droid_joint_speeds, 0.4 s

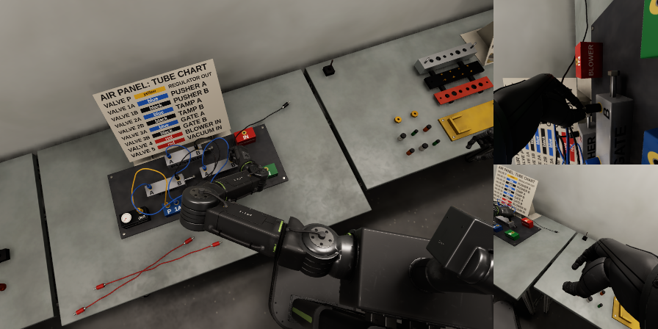R joints 125 77 -115 116 122 -56 6, 433 -218 381, -24 35 -91, 82 57 0, 15, tips 13 20 105, 13 58 105, 6 37 62, -8 34 55, -18 33 50. L joints 61 82 -110 114 -8 -66 72, 407 499 87, 7 70 -71, -99 0 -10, 0, tips 13 -32 104, 16 -45 105, 6 -36 58, -8 -34 51, -18 -34 46. Torso joints 848. Base. Camera -24 353 1220, 34 7 -94, 18 -98 -1

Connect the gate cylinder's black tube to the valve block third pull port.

[0.00, 0.00, 0.00, 0.00, 0.00, 0.00, 0.00, 0.82, 0.000, 0.000, 0.000, 0.000, 0.000, 0.000, 0.000, 0.000, 0.000, 0.000, 0.000, 0.000, 0.000, 0.000, 0.000, 0.00, 0.00, 0.00, 0.00, 0.00, 0.00, 0.00, 0.96, -0.002, 0.002, -0.002, -0.001, -0.001, -0.001, 0.000, 0.002, 0.009, 0.000, 0.000, 0.002, 0.000, 0.000, 0.000, 0.000, 0.000, 0.000, 0.000]
